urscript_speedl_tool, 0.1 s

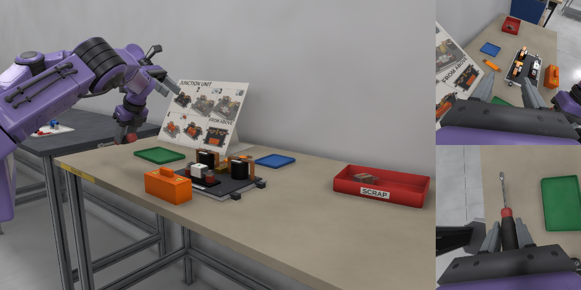R -314 262 1138, -39 85 36, 67 0 74, 33. L -168 126 1261, 71 57 -40, -49 0 -87, 58. Base. Camera 381, -1 25 97, 100 2 0

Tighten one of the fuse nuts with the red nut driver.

speedl(in_tool([0.014, -0.013, -0.220, 0.19, -0.72, -0.62]), a=5) # right
rq_move(193) # right
speedl(in_tool([0.000, 0.000, 0.000, 0.00, 0.00, 0.00]), a=5) # left
rq_move(98) # left
set_base([0.000, 0.000, 0.00])
